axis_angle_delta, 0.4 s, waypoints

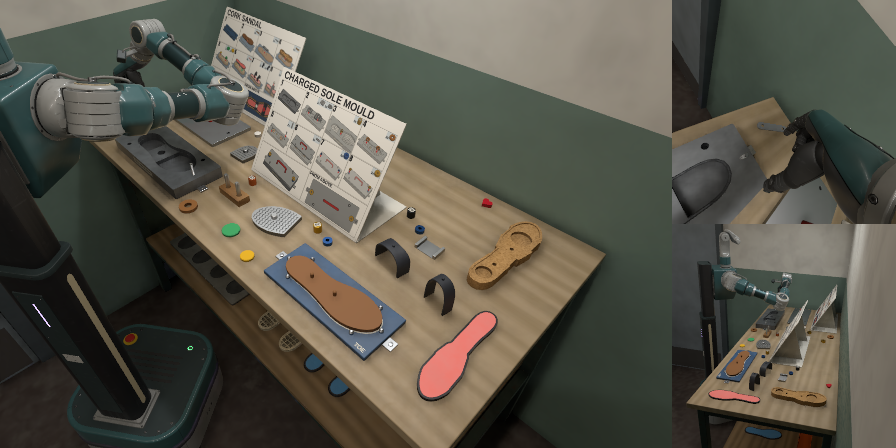R 514 58 130, 0 -1 -100, 16 99 -1, 53, tips 15 -1 126, 15 91 127, 6 44 74, -10 40 66, -21 39 59. Base. Camera -642 -761 772, 73 13 -68, 17 -99 -1

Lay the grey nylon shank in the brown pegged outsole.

position: 1.5 7.5 -2.3; rotation: 0.00 -0.01 1.00 17.8; gripper: 3.6; thumb: 0.1 1.4 -1.5; index: 0.1 -1.0 -1.6; middle: 0.0 0.0 0.1; ring: 0.0 0.0 0.1; little: 0.0 0.0 0.1
base: 0.0 0.0 0.0
